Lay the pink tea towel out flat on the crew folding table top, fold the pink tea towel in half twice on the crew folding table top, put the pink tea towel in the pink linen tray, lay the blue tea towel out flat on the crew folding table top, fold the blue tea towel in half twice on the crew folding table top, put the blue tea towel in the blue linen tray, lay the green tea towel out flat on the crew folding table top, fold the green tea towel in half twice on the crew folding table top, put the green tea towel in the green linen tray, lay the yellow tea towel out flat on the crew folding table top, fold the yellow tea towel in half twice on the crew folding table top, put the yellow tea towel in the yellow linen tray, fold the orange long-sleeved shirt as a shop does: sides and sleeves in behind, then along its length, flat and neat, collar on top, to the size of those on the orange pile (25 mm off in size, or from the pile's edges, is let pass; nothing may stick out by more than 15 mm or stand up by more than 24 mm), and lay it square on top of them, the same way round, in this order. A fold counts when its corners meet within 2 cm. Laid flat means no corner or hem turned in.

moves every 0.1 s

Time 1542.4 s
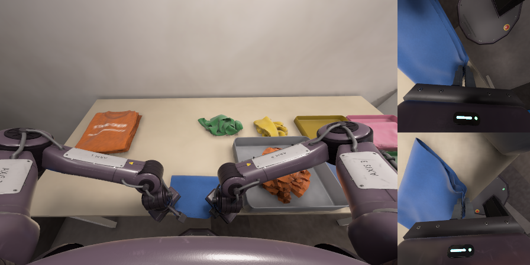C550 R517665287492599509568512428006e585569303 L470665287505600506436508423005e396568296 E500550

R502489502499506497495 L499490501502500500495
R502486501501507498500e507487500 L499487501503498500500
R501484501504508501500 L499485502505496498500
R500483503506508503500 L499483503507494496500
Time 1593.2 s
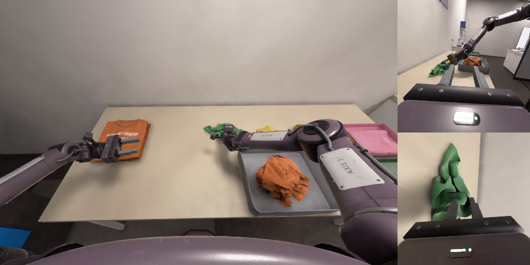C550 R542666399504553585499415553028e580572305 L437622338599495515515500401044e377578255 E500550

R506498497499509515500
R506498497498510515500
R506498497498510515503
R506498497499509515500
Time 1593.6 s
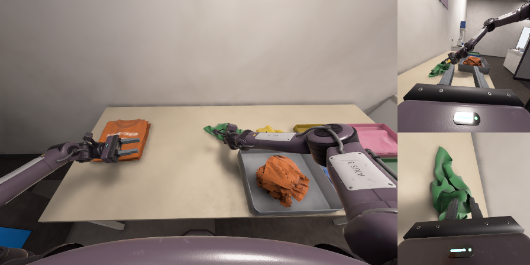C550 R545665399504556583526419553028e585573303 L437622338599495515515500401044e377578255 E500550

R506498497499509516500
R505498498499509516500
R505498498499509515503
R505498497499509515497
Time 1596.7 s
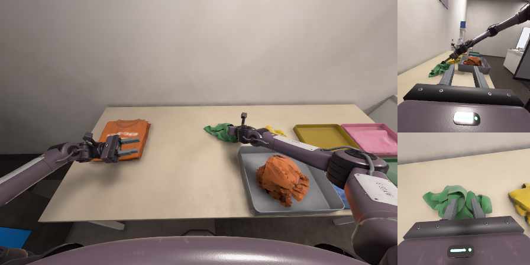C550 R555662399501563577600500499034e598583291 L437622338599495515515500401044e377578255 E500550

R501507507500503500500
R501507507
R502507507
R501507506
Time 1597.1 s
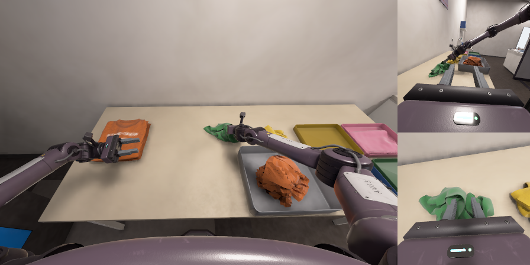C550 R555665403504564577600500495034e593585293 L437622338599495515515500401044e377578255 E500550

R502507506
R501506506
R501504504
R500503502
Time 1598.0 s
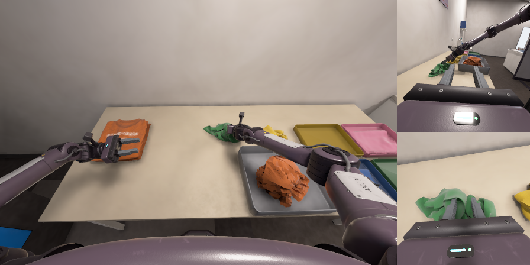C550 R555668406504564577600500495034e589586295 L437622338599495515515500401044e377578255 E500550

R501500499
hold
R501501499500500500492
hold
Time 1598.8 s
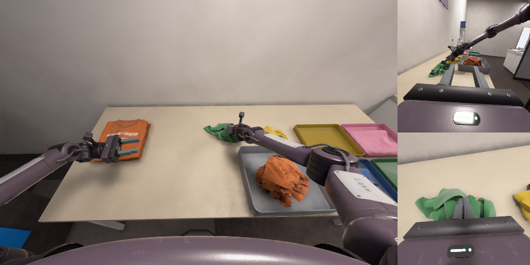C550 R556668407504564577600500495002e589586295 L437622338599495515515500401044e377578255 E500550

R500501500
R500501500
hold
hold
R501501499
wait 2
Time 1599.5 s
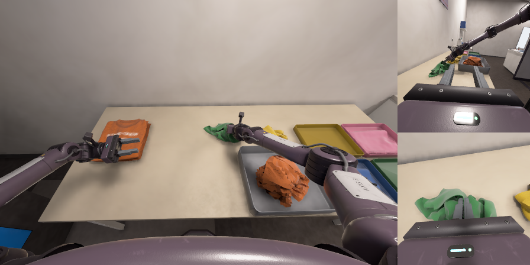C550 R555668407504564577600500495002e588587295 L437622338599495515515500401044e377578255 E500550

hold
R500496498
R500490497500499500500
R498481495501497500500
R497475493501496500500
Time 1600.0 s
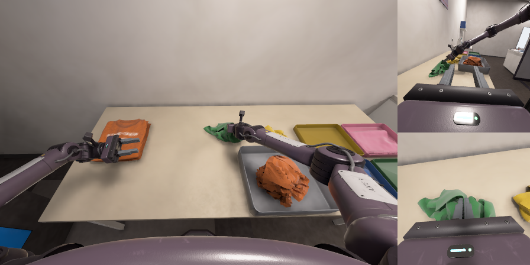C550 R555665406503564577600500496002e592585294 L437622338599495515515500401044e377578255 E500550

R497470493501496500500
R497468492501496501500
R496468492501495501500
R495468491501495500500
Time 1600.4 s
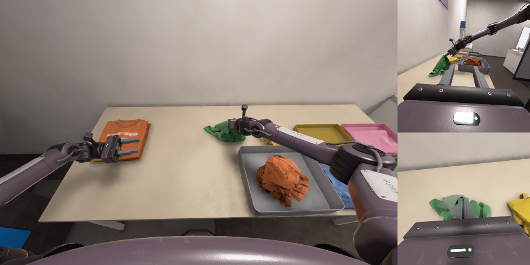C550 R553650403497563578600500504002e601579291 L437622338599495515515500401044e377578255 E500550

R495468491501495500500
R494467491501495500500
R491464490501495500500
R488462489501494500500
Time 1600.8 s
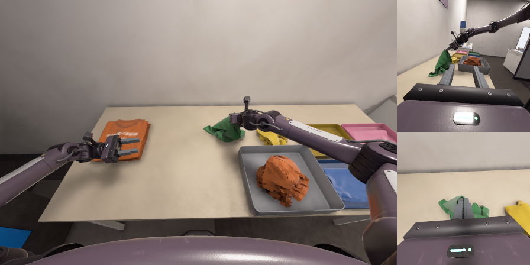C550 R549635399491561578599500511002e607573288 L437622338599495515515500401044e377578255 E500550

R486459489502492501500
R485459488502491501500
R485457487501491501500
R484457485501491501500
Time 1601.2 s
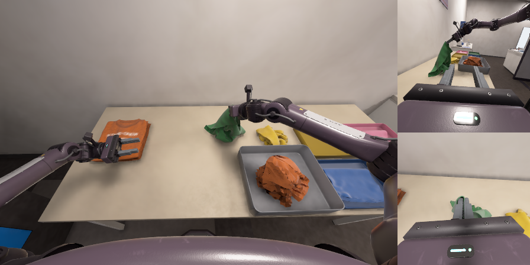C550 R543616394481559578597501523002e612567286 L437622338599495515515500401044e377578255 E500550

R484457485502491501500
R485458486502492500500
R484458486502491500500
R483459485501491501500
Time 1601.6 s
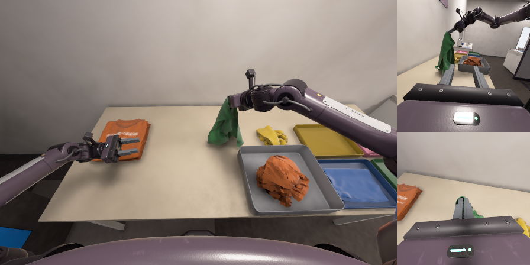C550 R536597388470557577593500536002e614561284 L437622338599495515515500401044e377578255 E500550

R482459485501491501500e501483503
R483459486502491501500
R483458486502491501500
R484457484501491501500
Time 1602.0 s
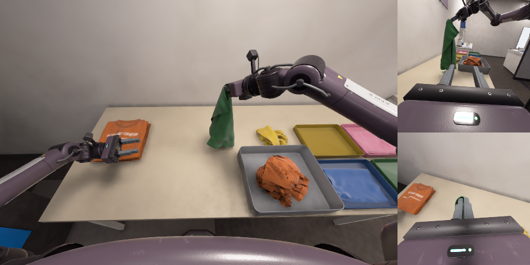C550 R529582383461555574588500547002e615555285 L437622339599495515515500401044e377579256 E500550

R484457483501490501500
R484458482501490501500
R484459480501489501500
R483459479501489501500
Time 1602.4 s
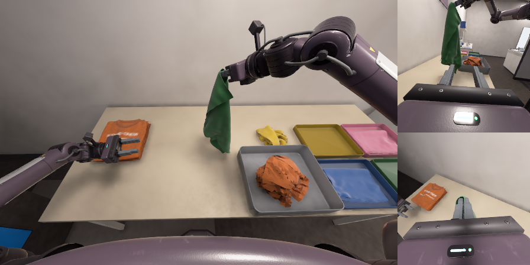C550 R520560374448553567579501561002e614549286 L437622339599495515515500401044e377579256 E500550

R483460478501489501500
R484460478501489501500
R484460478501489501500
R484461479501489501500e491480506
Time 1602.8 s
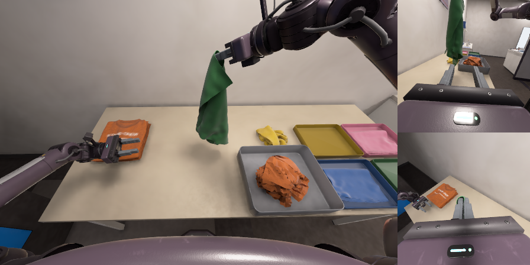C550 R513542365437551558568500573002e611542288 L437622339599495515515500401044e377579256 E500550

R486462480501489501500
R488464482501490501500
R491474486501493501500
R494485491500496500500
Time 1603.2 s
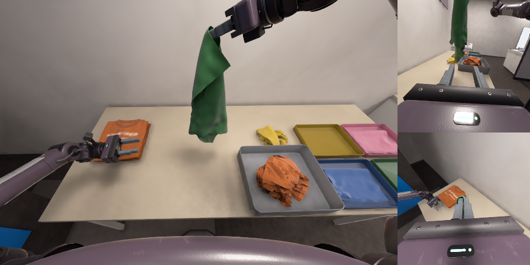C550 R507527358429550550557500582002e608535290 L437622339599495515515500401044e377578256 E500550

R498494496500498500500
hold
hold
R502500498
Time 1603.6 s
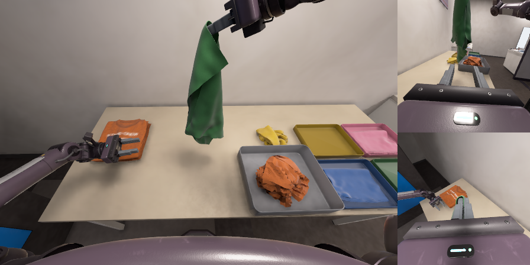C550 R506526357428550548556500583002e607534291 L437622339599495515515500401044e377578255 E500550

hold
hold
hold
hold
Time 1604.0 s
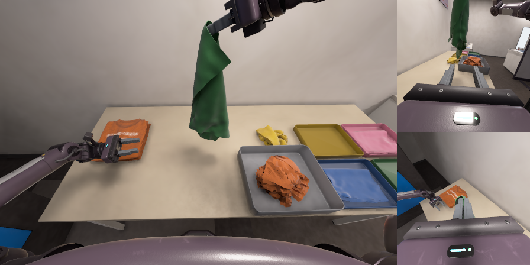C550 R506525357428550549556500583002e607534291 L437622339599495515515500401044e377578255 E500550

hold
hold
hold
hold
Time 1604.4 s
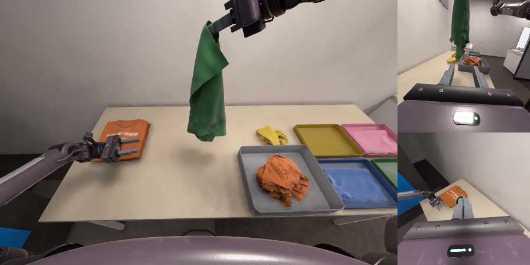C550 R506525357428550549556500583002e607534291 L437622339599495515515500401044e377578255 E500550

hold
hold
hold
hold
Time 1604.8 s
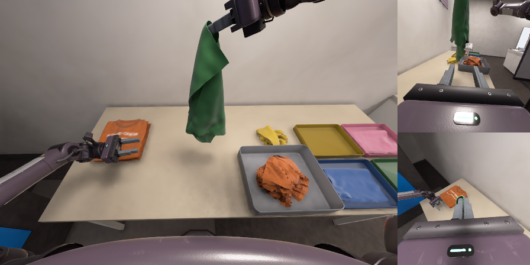C550 R506525357428550549556500583002e607534291 L437622339599495515515500401044e377578255 E500550

hold
hold
hold
hold
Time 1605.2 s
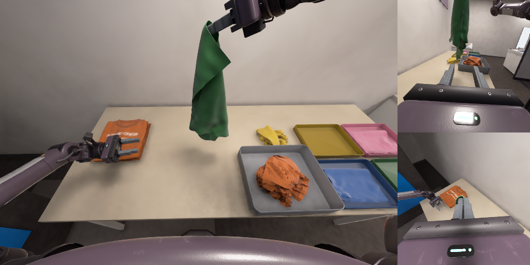C550 R506525357428550549556500583002e607534291 L437622339599495515515500401044e377578255 E500550

hold
hold
hold
hold
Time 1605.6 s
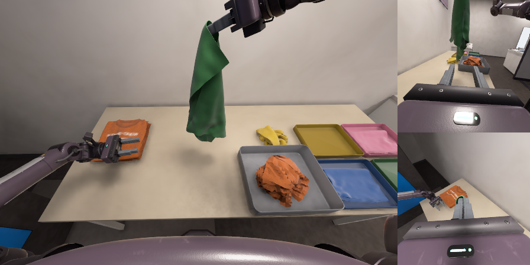C550 R506525357428550549556500583002e607534291 L437622339599495515515500401044e377578255 E500550

hold
hold
hold
hold
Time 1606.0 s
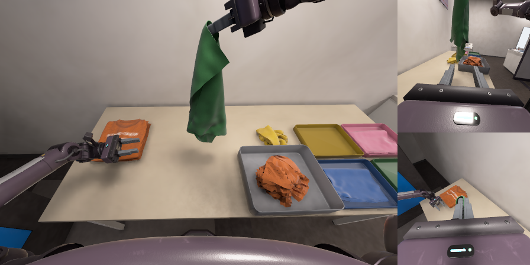C550 R506525357428550549556500583002e607534291 L437622339599495515515500401044e377578255 E500550

hold
hold
hold
hold
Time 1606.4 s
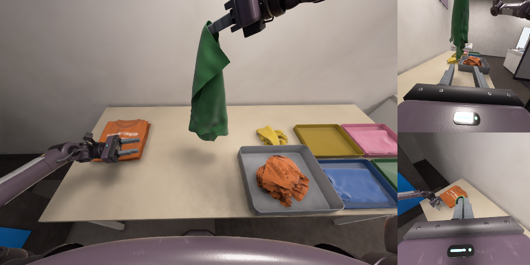C550 R506525357428550549556500583002e607534291 L437622339599495515515500401044e377578255 E500550

hold
hold
hold
hold
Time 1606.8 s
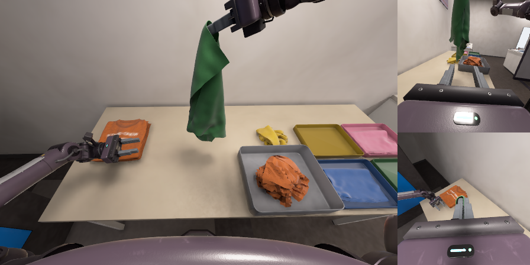C550 R506525357428550549556500583002e607534291 L437622339599495515515500401044e377578255 E500550

hold
hold
hold
hold
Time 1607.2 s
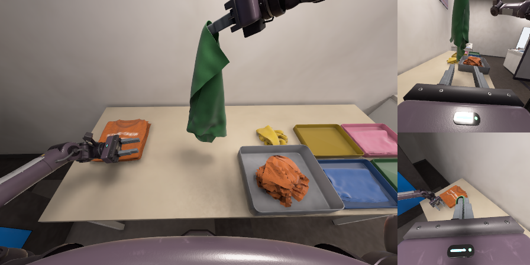C550 R506525357428550549556500583002e607534291 L437622339599495515515500401044e377578255 E500550

hold
hold
hold
hold
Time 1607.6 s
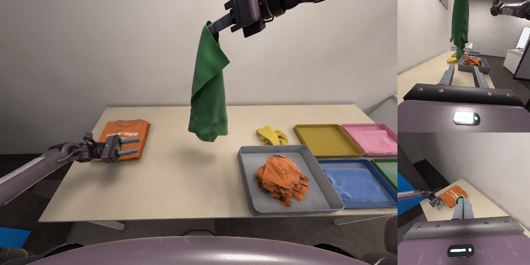C550 R506525357428550549556500583002e607534291 L437622339599495515515500401044e377578255 E500550

hold
hold
hold
hold
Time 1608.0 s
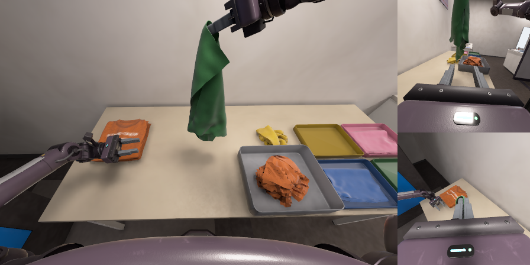C550 R506525357428550549556500583002e607534291 L437622339599495515515500401044e377578255 E500550

hold
hold
hold
hold
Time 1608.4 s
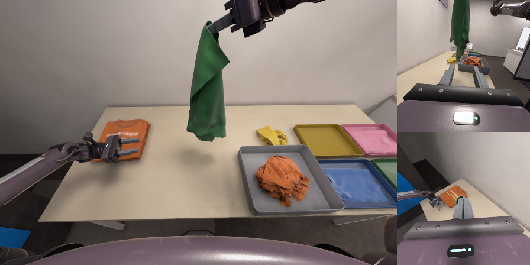C550 R506525357428550549556500583002e607534291 L437622339599495515515500401044e377578255 E500550

hold
hold
hold
hold
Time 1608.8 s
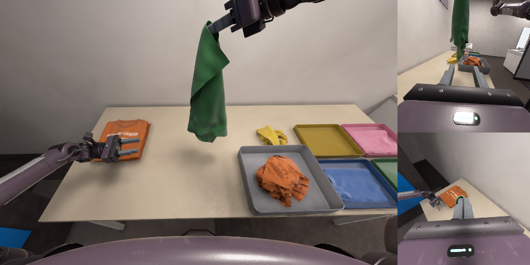C550 R506525357428550549556500583002e607534291 L437622339599495515515500401044e377578255 E500550

hold
hold
hold
hold
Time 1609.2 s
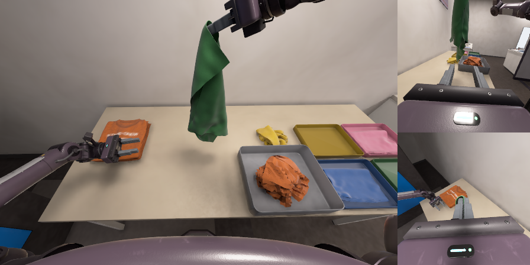C550 R506525357428550549556500583002e607534291 L437622339599495515515500401044e377578255 E500550

hold
hold
hold
hold
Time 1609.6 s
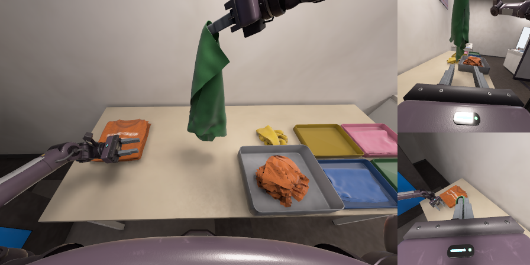C550 R506525357428550549556500583002e607534291 L437622339599495515515500401044e377578255 E500550

hold
hold
R501499498 L505501500500499499500
R501497498 L511502501501498498500
R501494498 L522503503502497497500
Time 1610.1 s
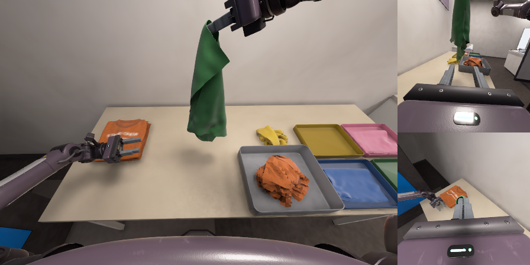C550 R506525357428550549556500583002e607534291 L439622339598493517517500401044e378580255 E500550

R502492498 L532503505502495495503
R502490498 L537503506502494493500
R502487498 L538504507503493493500
R501486498 L539504508503493493500
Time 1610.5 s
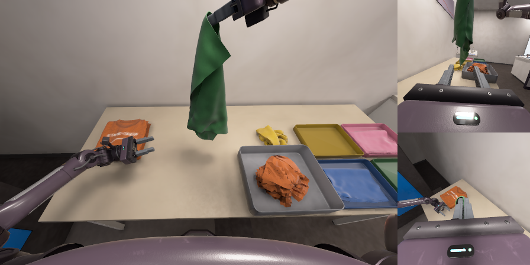C550 R506520357428550549556500583002e605531291 L454623342596484524525502403047e384592252 E500550

R501488498 L539504508503493493495
R501489498 L538504508503493493500
R501489498 L538505507502493493500
R501488498 L538504507502493493504
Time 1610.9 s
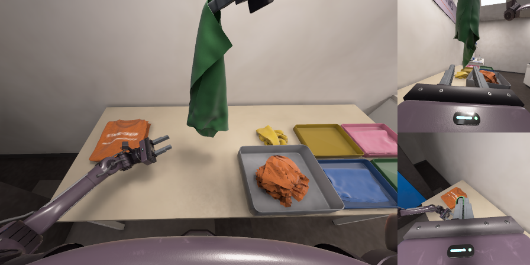C550 R506515357428550548556500583002e604528292 L470625346590472533535502406042e393604251 E500550

R501489498 L539504508503493493500
R501489499 L539505508503493494500
R501489499e496487497 L540505508502493494500
R501489498e497485495 L539505508502493493500
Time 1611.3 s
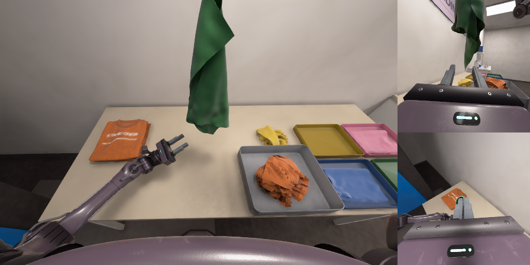C550 R506509357428550548556500583002e602524291 L487627350583462540544502410041e406613253 E500550

R501488497e495486496 L539504507503493493500
R500488498e493488499 L537503506503494494503
R499489498e493490500 L532503505502495494500
R499493499e495491499 L522503504501496496500
